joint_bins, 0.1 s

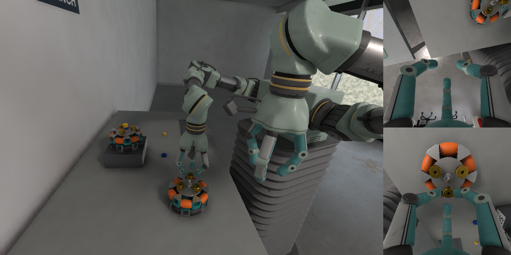R joints 106 2 -107 77 -98 93 -77, 517 54 118, 1 0 -100, 51 -86 0, 30, tips 0 -23 146, 20 11 147, -20 12 147. L joints 126 48 -103 90 -114 130 -95, 483 312 301, 0 0 -100, 0 -100 0, 44, tips 0 30 146, 26 -15 147, -26 -15 147. Torso joints 339. Base. Camera 756 522 513, -40 -82 -41, -91 41 7

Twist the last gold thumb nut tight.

128 128 128 128 128 128 128 54 128 128 128 128 128 128 128 128 128 128 128 128 128 128 128 128 80 128 128 128 128 128 128 128 128 128 128 128 128 128
